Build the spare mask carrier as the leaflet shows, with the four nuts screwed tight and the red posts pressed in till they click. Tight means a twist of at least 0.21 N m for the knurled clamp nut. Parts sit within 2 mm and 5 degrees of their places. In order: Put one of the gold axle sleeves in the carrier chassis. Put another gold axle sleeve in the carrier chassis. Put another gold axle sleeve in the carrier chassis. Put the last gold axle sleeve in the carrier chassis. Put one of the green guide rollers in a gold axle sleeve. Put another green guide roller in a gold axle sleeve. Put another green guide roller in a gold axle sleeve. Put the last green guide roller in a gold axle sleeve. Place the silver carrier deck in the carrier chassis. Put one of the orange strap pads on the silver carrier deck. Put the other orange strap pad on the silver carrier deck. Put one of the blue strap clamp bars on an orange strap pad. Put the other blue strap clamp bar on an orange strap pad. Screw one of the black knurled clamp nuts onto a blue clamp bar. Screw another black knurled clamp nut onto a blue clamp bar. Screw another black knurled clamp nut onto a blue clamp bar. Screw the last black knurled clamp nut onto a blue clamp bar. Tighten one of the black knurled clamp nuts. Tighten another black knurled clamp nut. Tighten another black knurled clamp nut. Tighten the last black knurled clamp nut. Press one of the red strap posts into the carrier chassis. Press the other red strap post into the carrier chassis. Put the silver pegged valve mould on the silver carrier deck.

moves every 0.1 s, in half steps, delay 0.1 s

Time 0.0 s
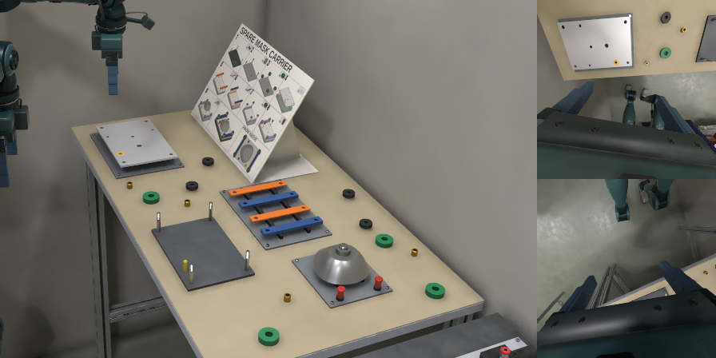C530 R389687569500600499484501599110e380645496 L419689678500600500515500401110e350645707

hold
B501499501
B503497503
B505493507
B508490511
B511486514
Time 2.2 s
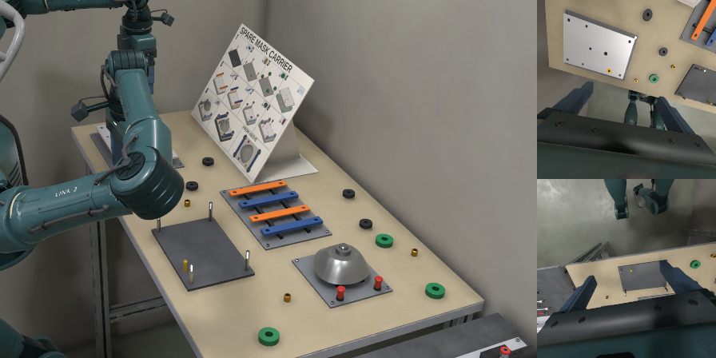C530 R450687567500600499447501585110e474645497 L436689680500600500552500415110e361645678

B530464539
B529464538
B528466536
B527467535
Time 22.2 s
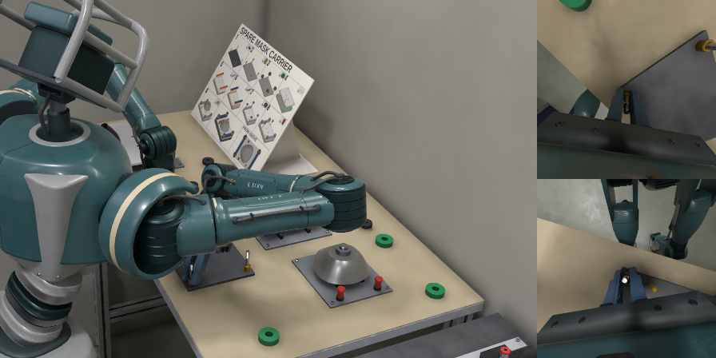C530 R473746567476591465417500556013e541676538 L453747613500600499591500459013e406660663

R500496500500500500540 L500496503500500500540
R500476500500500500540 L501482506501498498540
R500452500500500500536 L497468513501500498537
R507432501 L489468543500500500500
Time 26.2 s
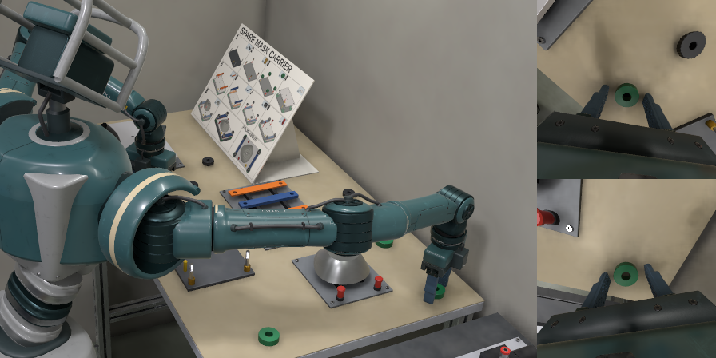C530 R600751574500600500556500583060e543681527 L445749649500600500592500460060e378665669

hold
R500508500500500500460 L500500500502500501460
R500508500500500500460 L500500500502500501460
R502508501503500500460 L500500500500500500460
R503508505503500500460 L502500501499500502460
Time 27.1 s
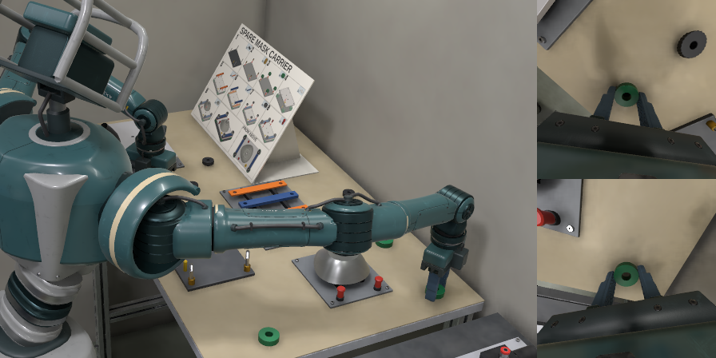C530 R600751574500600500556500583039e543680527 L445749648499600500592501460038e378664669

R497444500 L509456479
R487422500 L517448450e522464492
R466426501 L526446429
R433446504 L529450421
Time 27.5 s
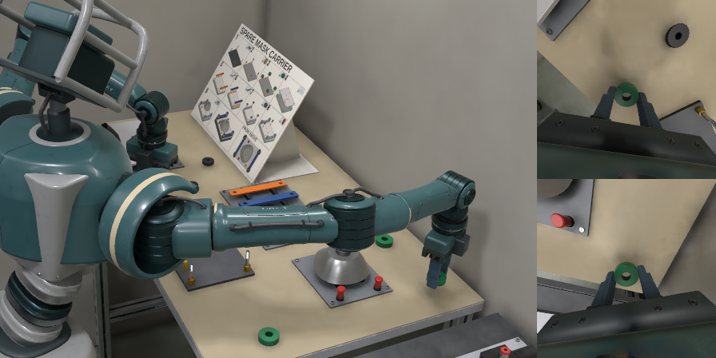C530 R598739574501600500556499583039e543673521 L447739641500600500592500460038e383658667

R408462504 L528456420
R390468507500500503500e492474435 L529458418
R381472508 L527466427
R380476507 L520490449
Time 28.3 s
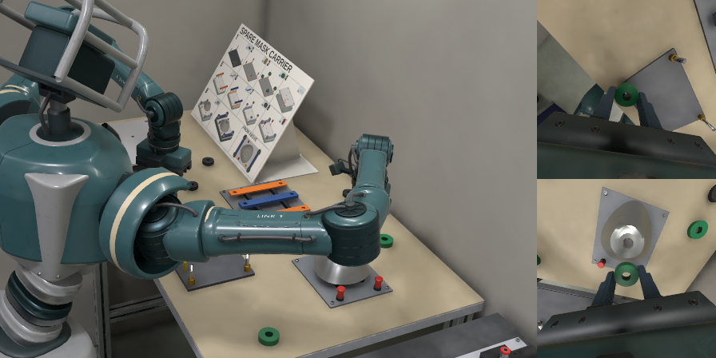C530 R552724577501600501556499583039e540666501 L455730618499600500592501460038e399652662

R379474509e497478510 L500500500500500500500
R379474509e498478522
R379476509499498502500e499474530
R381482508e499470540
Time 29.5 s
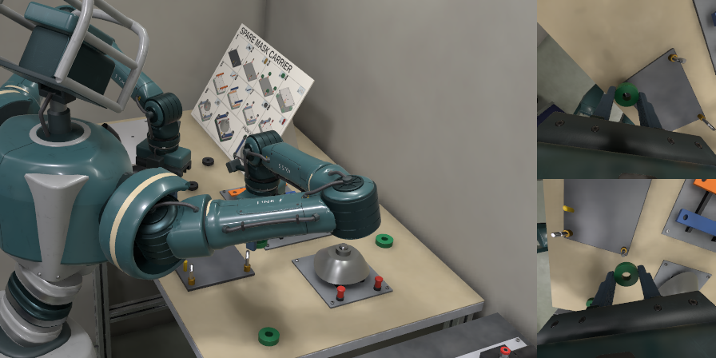C530 R507729579500600501555499583039e541662513 L455730618500600500591500459038e398651662

hold
hold
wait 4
R483512512 L496502486
R468528521 L490504474
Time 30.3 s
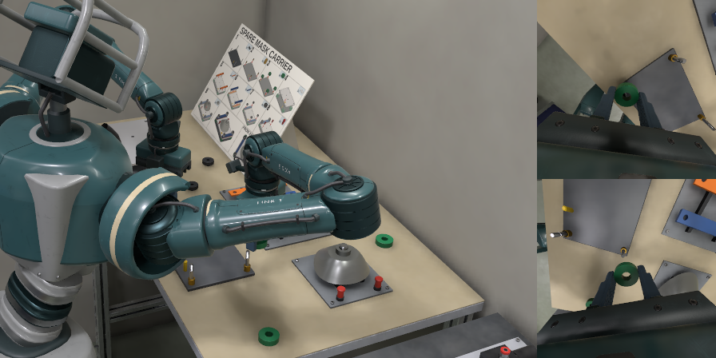C530 R505730580500600501555499583039e541662515 L455730617500600500591500459038e399651662

R475538516 L490506474
R492542507 L493508479
R500544500 L497522488
R501542498 L498536496
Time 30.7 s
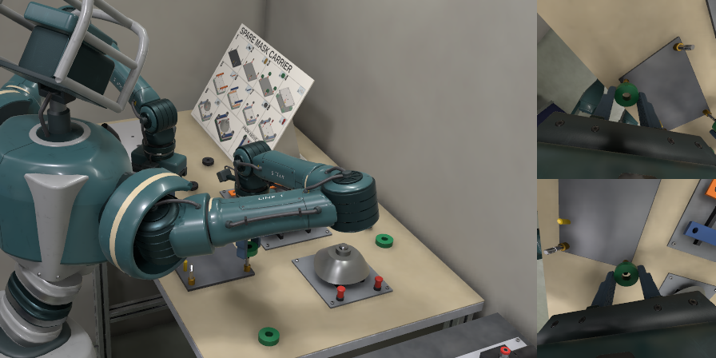C530 R502739582500600501555499583039e542665521 L453733613500600500591500459038e401651661

R500532500e500506510 L497544500
R500520500e498498509 L500542500
R502512501e500504503 L500530500
R502514501 L500520500
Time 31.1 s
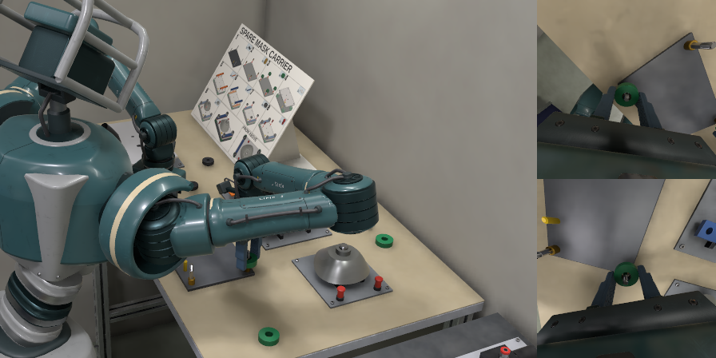C530 R502744582500600501555499583039e542666522 L453741613500600500591500459038e404656662

R500514500498502499500 L500514500
R500516500 L500514500
R500522500500500500500 L502514501
R500526500 L502514501
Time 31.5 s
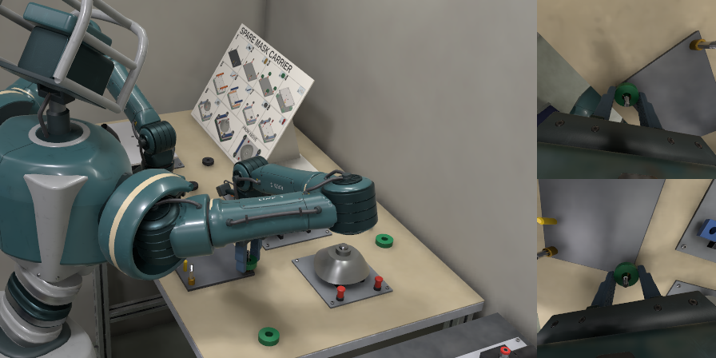C530 R502746583501600500556499583039e542667523 L453744613500600500591500459038e405658662

R501522498 L502514501
L500512500e507500498
L500508500
hold
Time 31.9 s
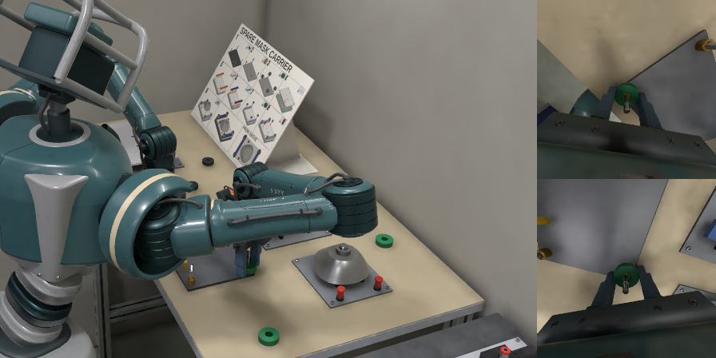C530 R502748582500600500556499583039e542668523 L453747613500600500591500459038e406658662

hold
R502500501500500500521 L500500500500500500522
R502494501 L502496501
R500474500 L502478507
R499452502 L502460517500496500500
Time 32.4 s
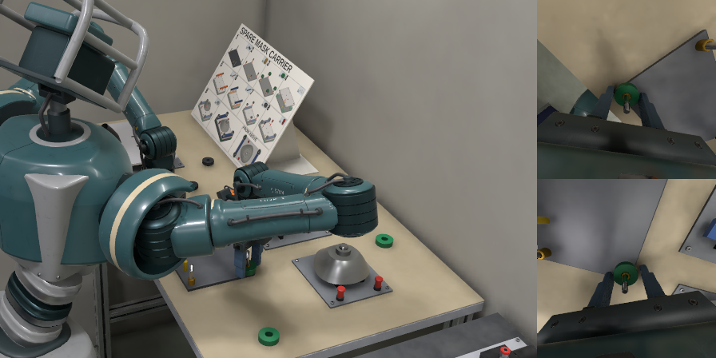C530 R502747582500600500556500583055e542667523 L453746613500600500591500459052e405657662

R499428507 L505456539497472500500
R505420519 L509460563492446501500
R517440559499498502500e490468535 L511466577489430501500
R526470597499496502500e487480574 L512470581489422501500
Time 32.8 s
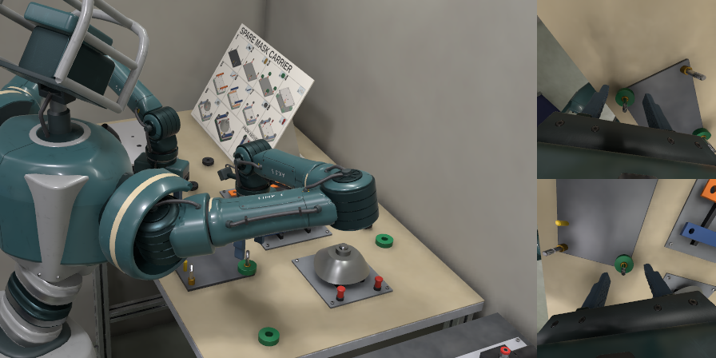C530 R503732586501600501556499583060e541661524 L455737623500600496599500486060e394655665

R530496613500496500500e485496590 L514472582488418499500
R530514608500496500500e483510586 L514470582488414496500
R521532573500494500500 L515470581488408493500e449498503
R511544534 L517470582489406491500e454494500
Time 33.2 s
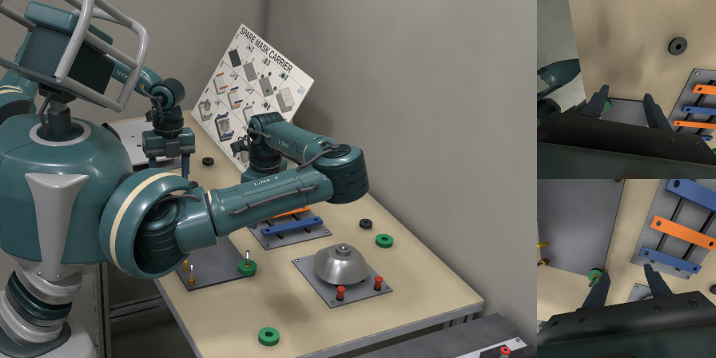C530 R509734610500600499552501585060e538662542 L458730644508599487583500555060e382655666

R504532508501498498500 L518470583490406490500e458492498
R502512501 L517468585491406488500
L516468589496404486500
L516470589498406486500
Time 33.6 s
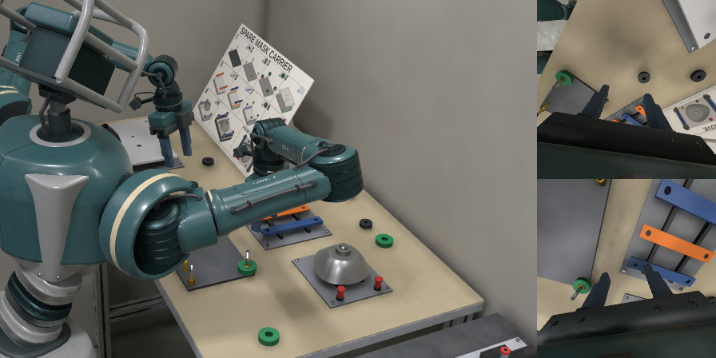C530 R510738611500600500551500586060e538664543 L462723662525597493527500596060e374654665

L515470591501408486500e486480492
L514468592503410487500
L512468591504416488500e505490497
L511472590507420488500e514494498
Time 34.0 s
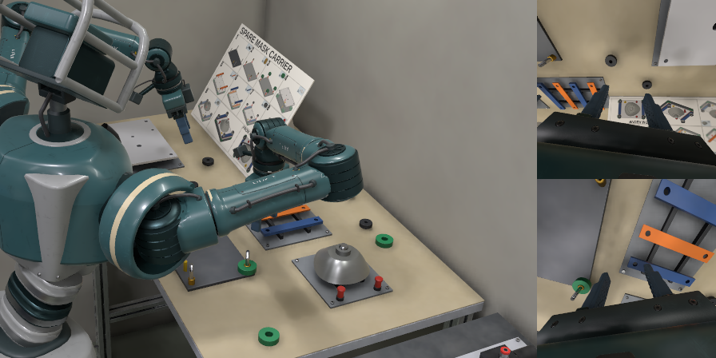C530 R510738611500600500551500586060e538664543 L465717680532594511468500595060e374651664

R500502500 L508476577509424489500e521488496
L504480557506436492500e521496499
L502488530504462495500e513504503
hold
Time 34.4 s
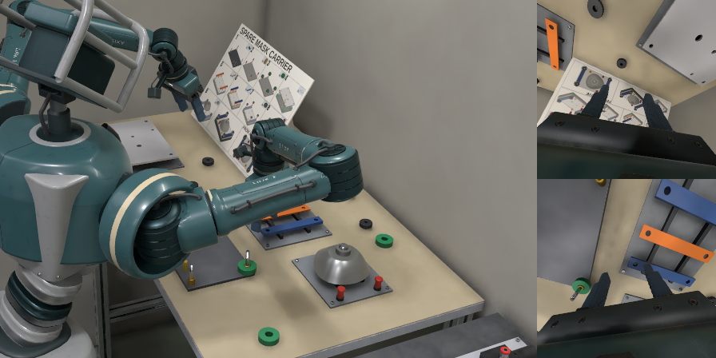C530 R510738611500600500551500586060e538664543 L466712694528591531426500567060e377650664

L500500500
hold
hold
B500501495
B500503486
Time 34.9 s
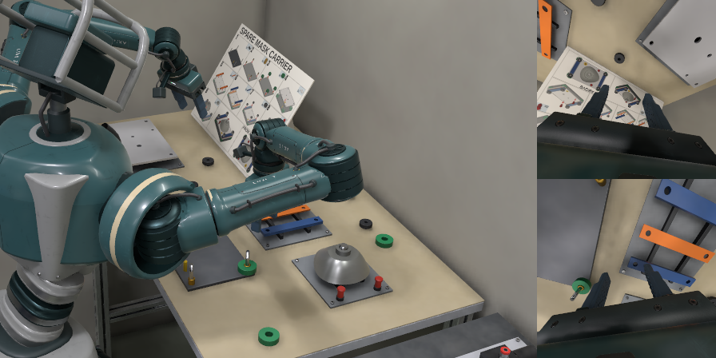C530 R510738611500600500551500586060e537664543 L466712695528591532424500565060e378650664

B500505475
L500500500500498500500 B500507465
B500509456
B501510448
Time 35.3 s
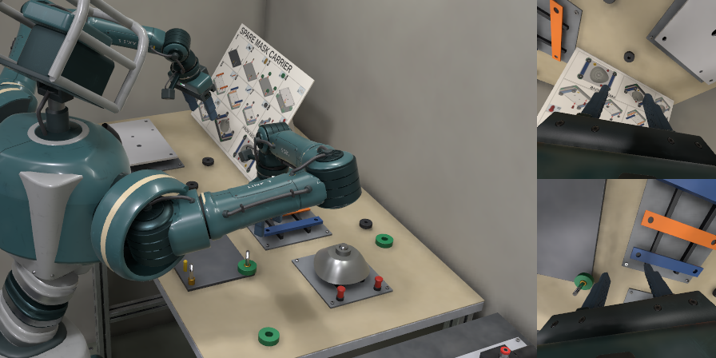C530 R513738604500600500558500581060e534664532 L477712691530591529430500571060e388650669

B501511440
B501513434
B501514429
B501515425
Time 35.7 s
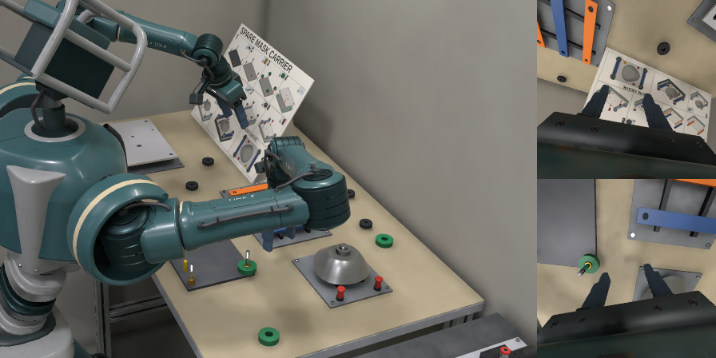C530 R519738588500600500573500569060e526664513 L499712681535591523444500583060e409650676

B502515421
B502515420
B501515421
B501515421
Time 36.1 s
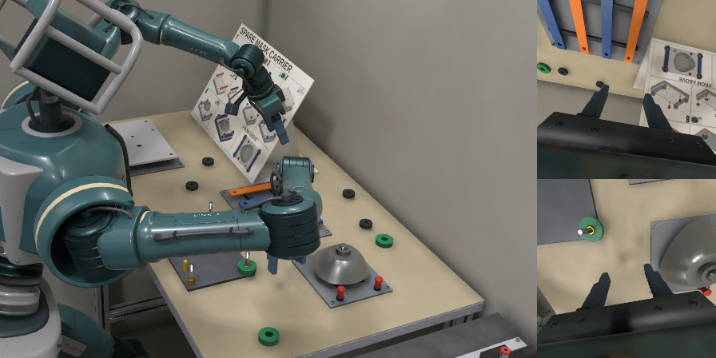C530 R522738568500600500587500550060e510664492 L525712662539591514465500594060e436650679

B501515423
B501515427
B501513433
B501512438
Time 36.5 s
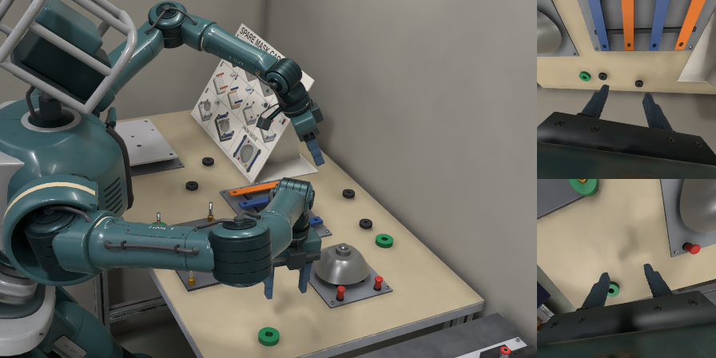C530 R519738548500600500596500529060e492664477 L544712639542591505487500599060e460650675

B501510446
B501509455
B501507464
B500505473
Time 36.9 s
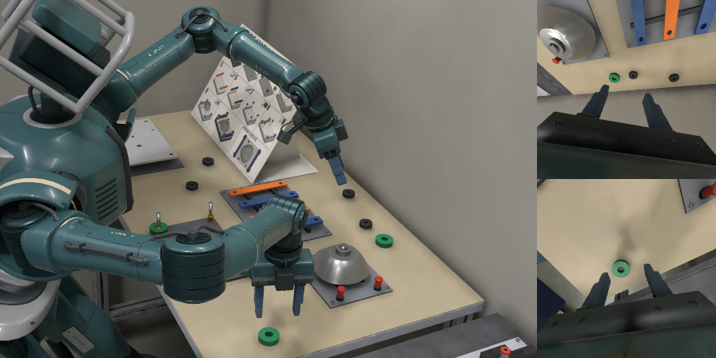C530 R516738534500600500599500514060e479664470 L554712621542591499503500600060e476650670

B500503483
hold
hold
hold
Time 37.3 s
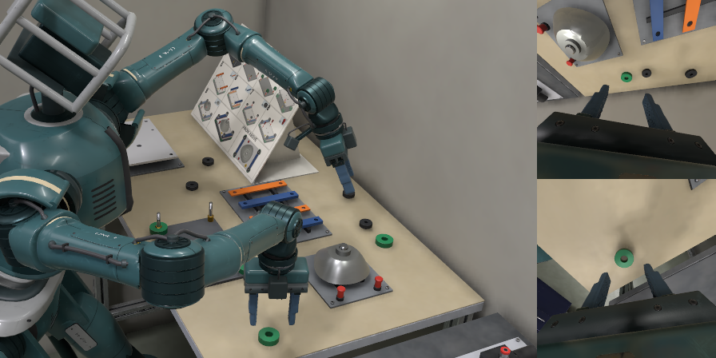C530 R514738531500600500600500510060e476664468 L556712616542591497507500600060e479650669

hold
hold
L513518500
L528538499
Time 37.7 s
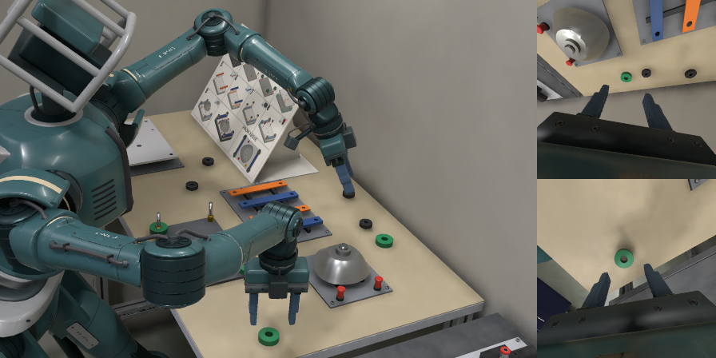C530 R514738531500600500600500510060e476664468 L558714616542591497507500600060e479651668

L547562499
L561578497
L568588498
L565586498
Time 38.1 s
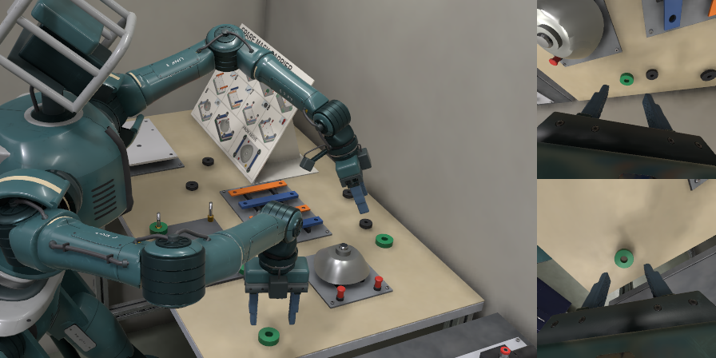C530 R514738531500600500600500510060e476664468 L569729615541591497507500600060e488660661

L551566497501502498500
L534544499
L518522499
hold
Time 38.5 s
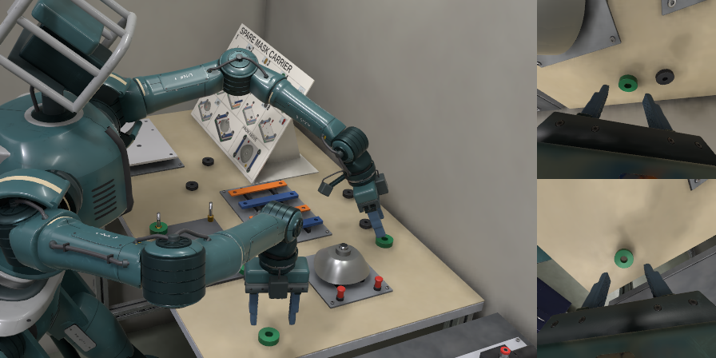C530 R514738531500600500600500510060e476664468 L577740615542591497508500600060e493668655

hold
hold
hold
R499514504 L509516502
R497530510 L519534502
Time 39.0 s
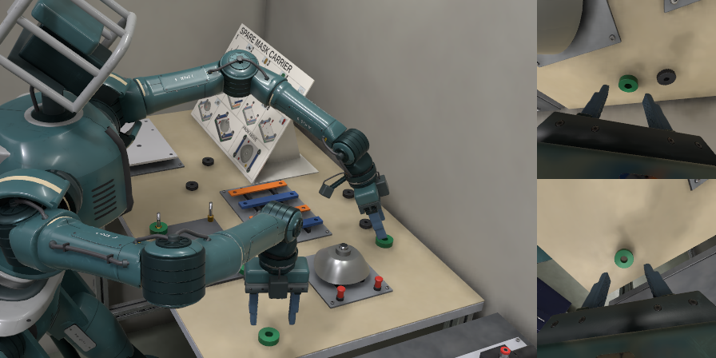C530 R514739531500600500600500510060e476664469 L578741615542591497508500600060e493669654

R496544512 L522542502
R496548512 L517534501
R498542506 L508520499
R499530502
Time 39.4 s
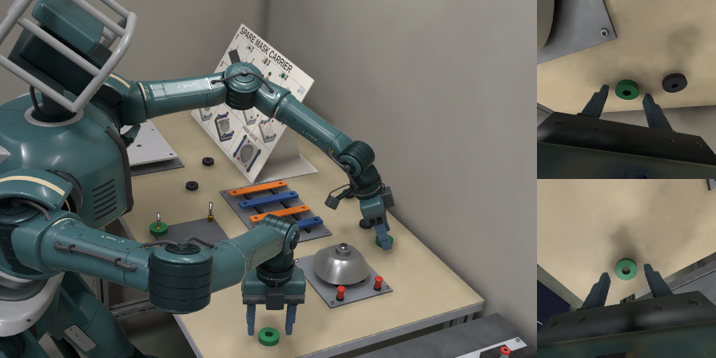C530 R513748533500600500600500510060e479669471 L581748615542591497508500600060e495674651

R500516500
hold
hold
hold
R500498500500500500460 L499500502500500500460
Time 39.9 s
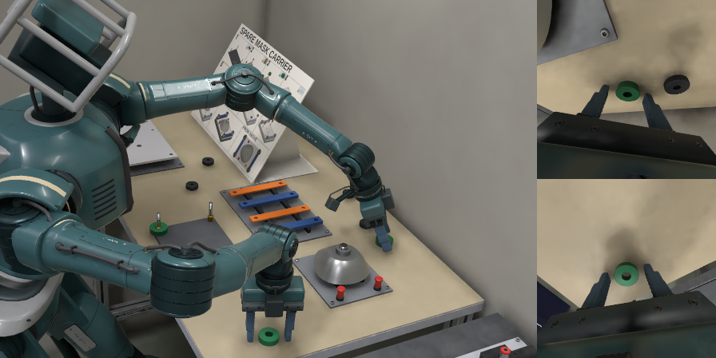C530 R513750533500600500600500510060e479670471 L581748615542591497508500600060e495674651

R500498500500500500460 L500500500500500500460
R500500500500500500460 L502500501500500500460
R500500500500500500460 L500500500500500500460
R500500500500500500461 L500500500500500500460
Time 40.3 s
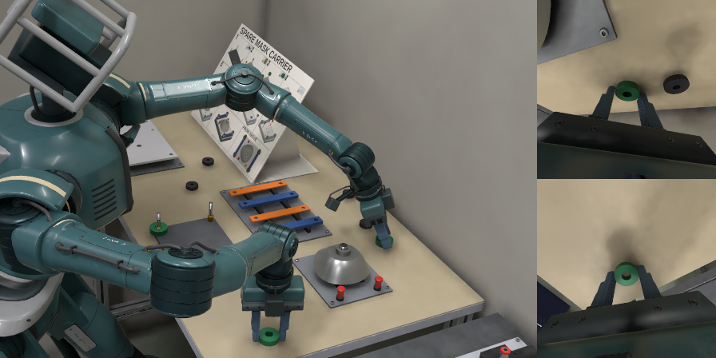C530 R513750533500600500600500510038e479670471 L581748615542591497508500600039e495674651

hold
R499490502 L496488499
R493470505 L487466500500502500500
R476456517 L462456506500518500500e477462545
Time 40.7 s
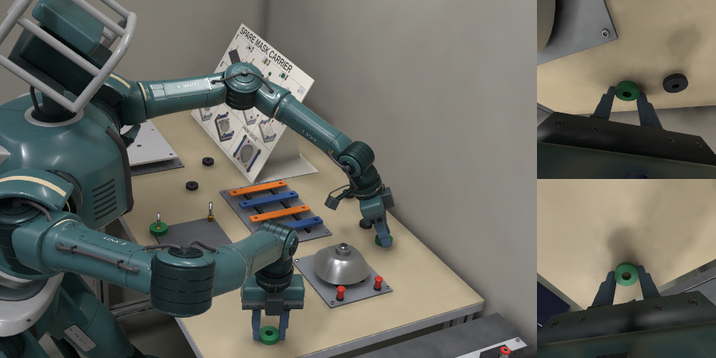C530 R513747534500600500600500510037e479669471 L580745615542591496508500600038e494672653

R449452539 L424464509500544500500e456460582
R428454555 L399474509499566502500e439476603
R418458562 L387478508499578502500e432496602
R415462566 L383480507499586502500e428508594
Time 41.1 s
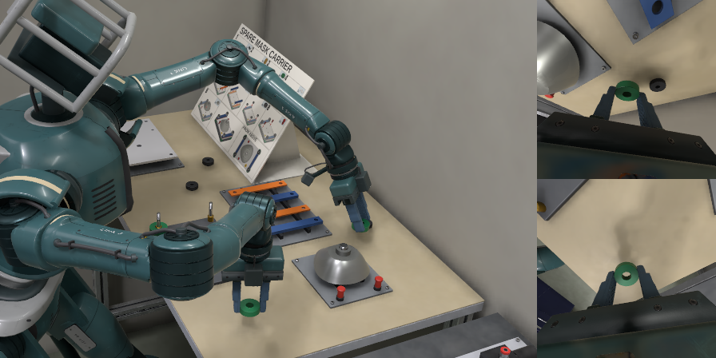C530 R499737544500600500600500510037e479662474 L560738617537590479550500587038e482666672

R415462566502498501500 L381480508499592502500e430514580
R416464564e512464550 L382480511500596503500
R418464562 L379480511500600503500
R435478550 L379480511498600503500
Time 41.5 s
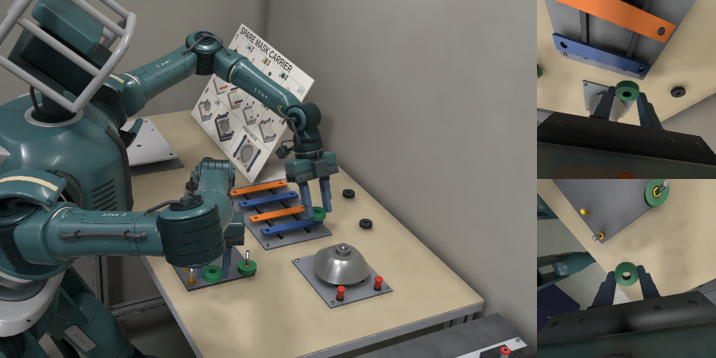C530 R479728559500600500599500511037e482654485 L532733620512591460597499526038e468669687

R461504530 L379482514498600503500
R480516515 L378480516499600502500
L378478519500596503500
R499502502 L380478520500594503500
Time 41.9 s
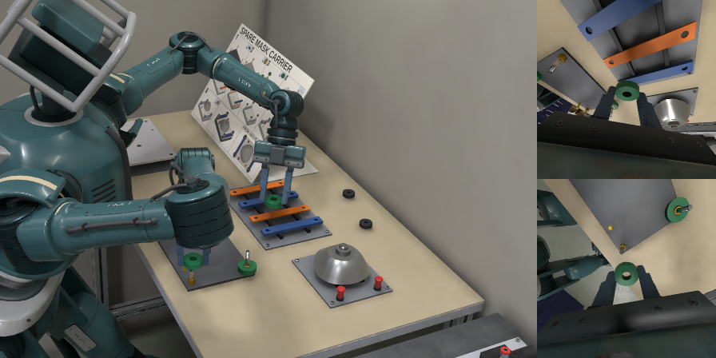C530 R475730562500600500599500510037e483654490 L509729623485591461593500464038e459672693

L383480522499590502500e470496515
L401492522499582502500
L431510517500576503500
L463518512500558503500
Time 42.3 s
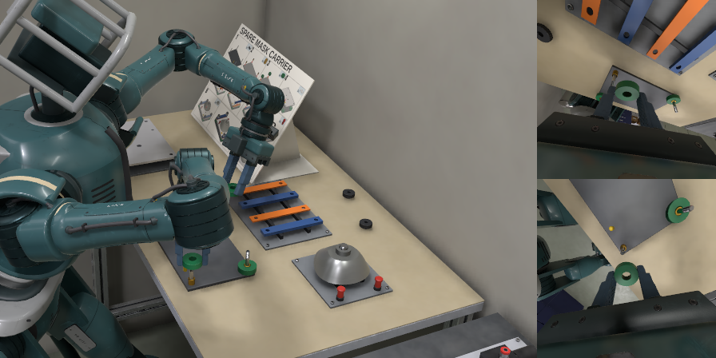C530 R475730562500600500599500510037e483654490 L489727628465591476555500417038e455672695

L486510504502528501500
hold
R500500500 L500500500500500500500
L500500500
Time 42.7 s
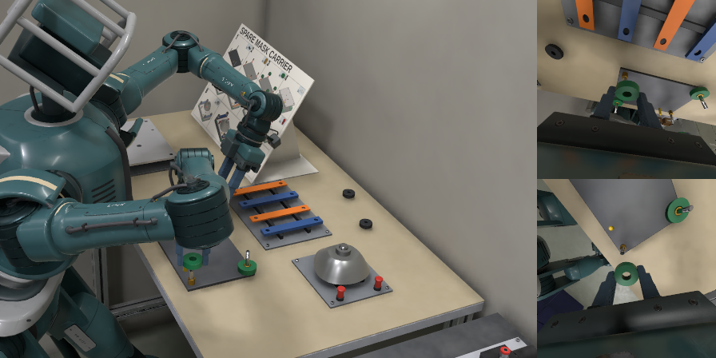C530 R475730562500600500599500510037e483654490 L487729628462591481545500411038e457672694

hold
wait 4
R498504516 L484502495
R495510532 L466504491
R494510536 L463506492
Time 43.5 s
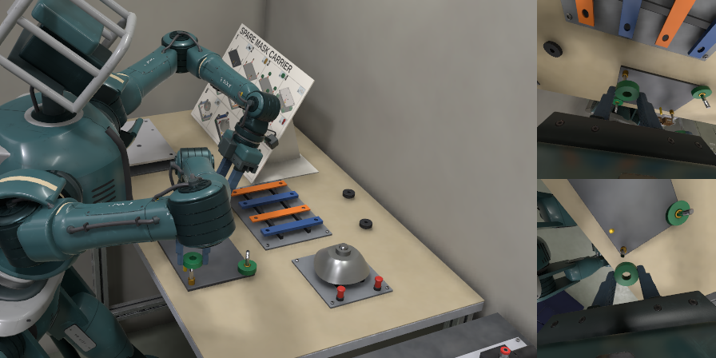C530 R474731566500600500599500510037e485655494 L483729627462591481545500411038e455673695

R495512529 L472508493
R499524514 L485522496
R500538503 L494536498
R500544500 L498544499
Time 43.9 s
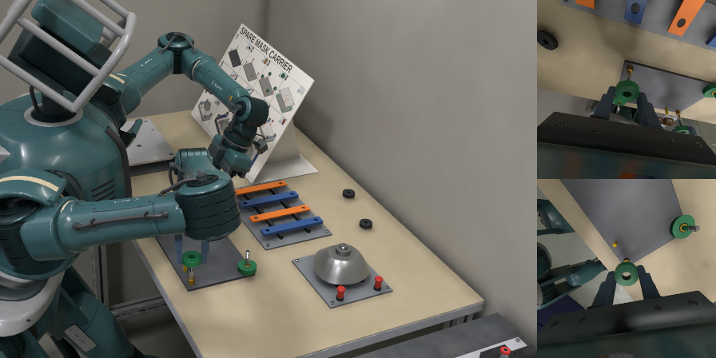C530 R474736569500600500599500510037e486657498 L479734626462590481545500411038e454675696

R500542500 L500542500
R500530500 L502530501
R501520498498500499500 L500520500
R500514500 L500514500
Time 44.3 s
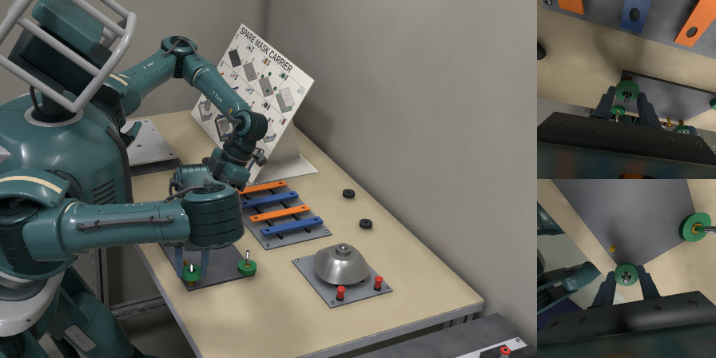C530 R474743569500600500599500511037e488661500 L479741626462590481545500411038e455677695

R500514500 L500514500
R500514500 L500514500
R500514500 L500514500
R500514500e502502504 L502514501e504496498
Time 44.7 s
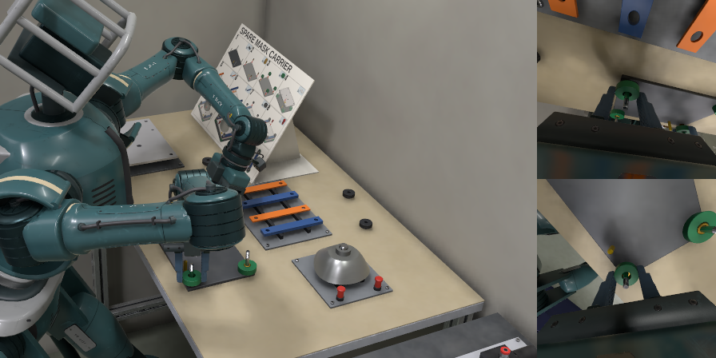C530 R474746569500600500599500511037e488663501 L479744626462590481545500411038e456677695

R500514500e501498506 L500514500
Re500502503 L500508500
hold
hold
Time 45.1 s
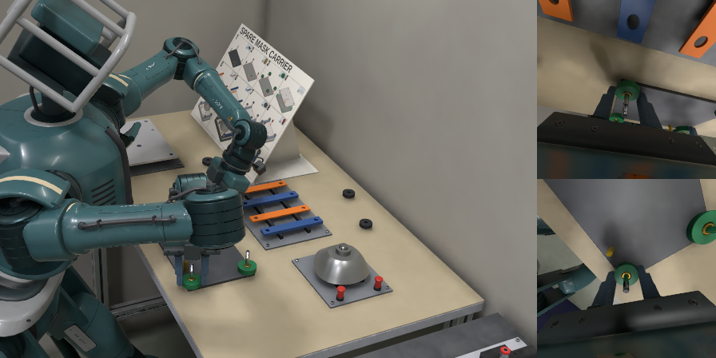C530 R474748569500600500599500511037e488663501 L479746626462590481545500411038e456677695

hold
R500502500500500500523 L500500500500500500522
R500498500 L502494501
R500480500 L507476501
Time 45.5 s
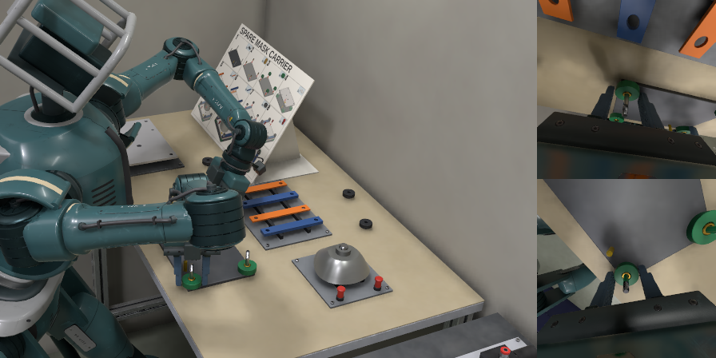C530 R474748569500600500599500511050e488663501 L480745627462590481545500411052e456677695

R500458500 L518456499501498498500
R504436501 L554446502502488497500
R516424505 L590442505505476494500e529476482
R549434516503506500500 L610444505506468492500e536470477
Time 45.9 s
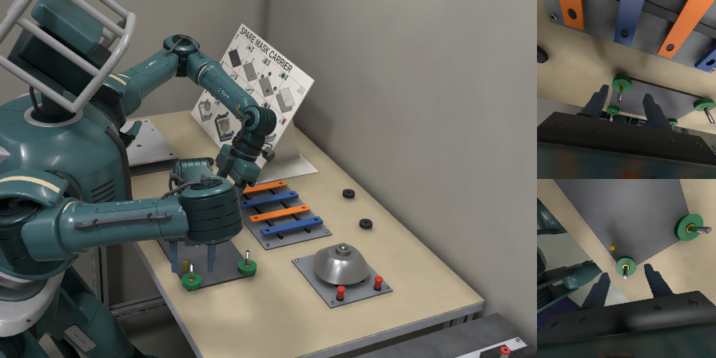C530 R477733570500600500599500510060e486657499 L494733627468592479555500417060e459674693

R581454526506510502500 L617446506507464491500e539470473
R602470532509514502500 L619448507507462491500e543474468
R611478534508518499500 L622446507507460491500e544472463
R611480534508520499500 L621446509509460492500e546470458
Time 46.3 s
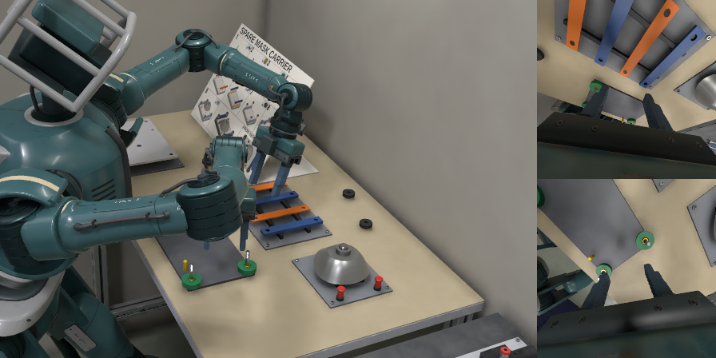C530 R496728576500600505600500500060e487657500 L517722628478595476574500433060e468667686

R611482534508520499500 L618446509510460490500e548470452
R612482535510520497500 L616448508512460491500e550470443
R612482535511520496500 L609452510511462493500e552474437
R611482534511520496500 L588460508511466493500
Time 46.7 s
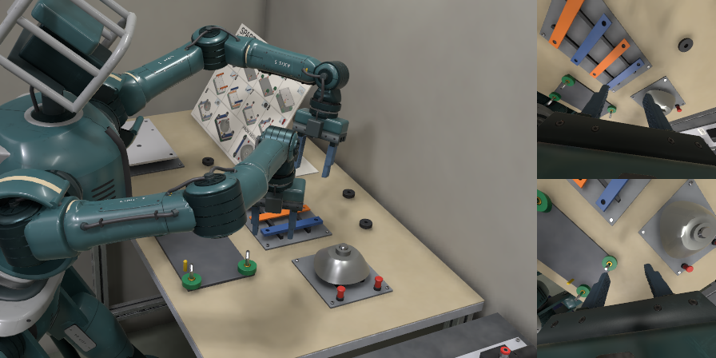C530 R523723585502599513599500483060e489661509 L544710630491597479592500461060e479661674

R600486531510518497500 L559474506509470495500
R573500524508516496500 L530488504505482497500
R544512515507514495500
R521512506504510495500 L502500501501500498500
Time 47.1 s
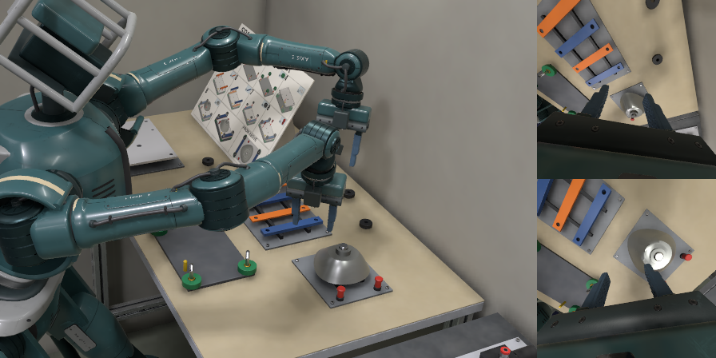C530 R536723589504598517596501473060e489666518 L549707631494598481596500471060e483659669

L500500500
R500502500
hold
B500500501
B497501506
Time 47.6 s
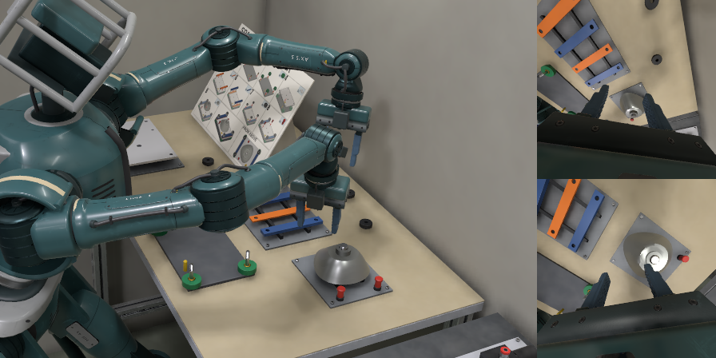C530 R537724589506598518596500471060e489666519 L549707631495598482596500471060e482659669

B493503516
B488506529
B482508541
B478509551
